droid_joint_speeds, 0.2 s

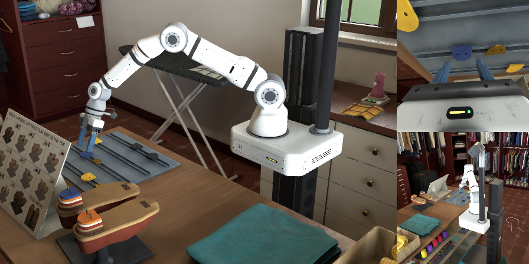R joints 49 55 76 31 36 -72, 583 -490 57, 41 0 -91, 0 100 0, 61. Torso joints 505. Base. Camera 1305 980 806, -61 -68 -41, -74 68 -2

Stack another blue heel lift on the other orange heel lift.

[0.00, 0.11, -0.02, 0.07, -0.06, -0.11, 0.45, 0.000, 0.000, 0.000, 0.00]
